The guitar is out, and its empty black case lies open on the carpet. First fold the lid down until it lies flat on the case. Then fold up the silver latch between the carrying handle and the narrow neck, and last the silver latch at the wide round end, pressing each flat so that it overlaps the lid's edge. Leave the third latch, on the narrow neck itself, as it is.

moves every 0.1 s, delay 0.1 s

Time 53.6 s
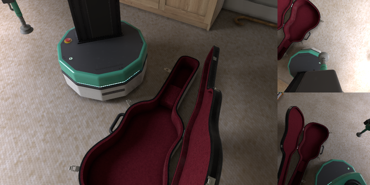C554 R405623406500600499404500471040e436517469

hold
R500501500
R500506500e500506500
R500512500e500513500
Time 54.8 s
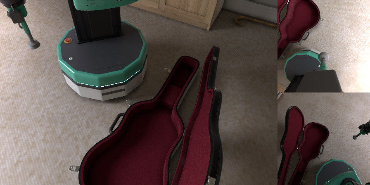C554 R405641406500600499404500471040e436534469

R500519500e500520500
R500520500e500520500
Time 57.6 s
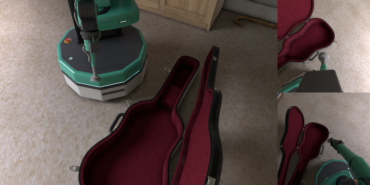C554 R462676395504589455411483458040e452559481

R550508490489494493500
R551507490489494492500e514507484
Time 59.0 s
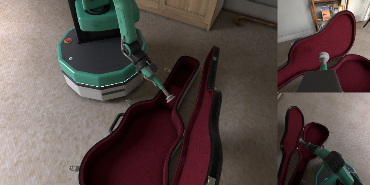C554 R541688379564544437428505430040e478584452

R545507490498492490500
R539506491500493494500
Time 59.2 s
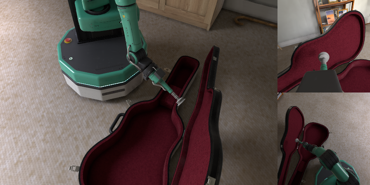C554 R552690377571537440433510426040e483592448

R529504492501495497500
R520502495502496498500
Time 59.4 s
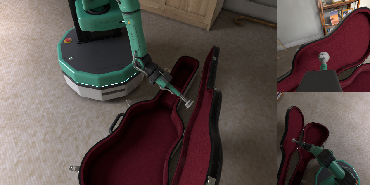C554 R560691375576534444437512423040e486597445

R510500497501498499500
hold
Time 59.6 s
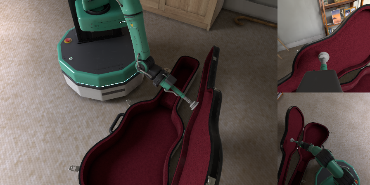C554 R564692375577534447440514422040e487599444

hold
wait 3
R499498500
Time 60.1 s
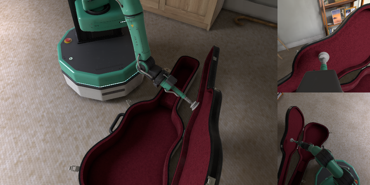C554 R564692374577534446439514422040e488600444

hold
hold
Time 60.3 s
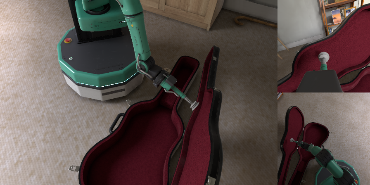C554 R564691374577534446439514422040e488600444

hold
R515499494
R529500488
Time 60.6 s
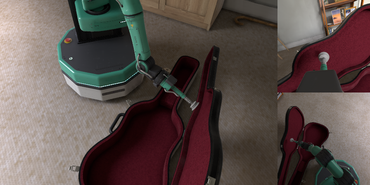C554 R564691374577534446439514422040e488600444

R530502488
R524499490
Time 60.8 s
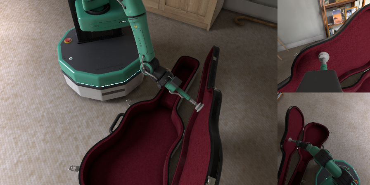C554 R570692372577534447440514422040e490603444

R515489494
R507482497
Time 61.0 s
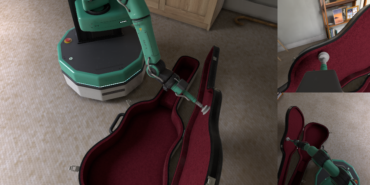C554 R576692369577534447440514422040e493605444

R502486499
R502490499
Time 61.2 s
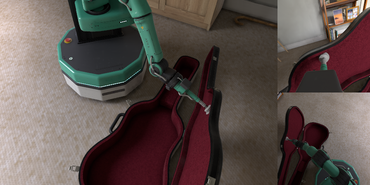C554 R577689369577535447439514422040e493604444

hold
hold
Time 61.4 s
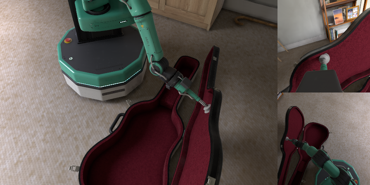C554 R577689369577535447439514422040e493603445

R499491499
R495489501
R487488504
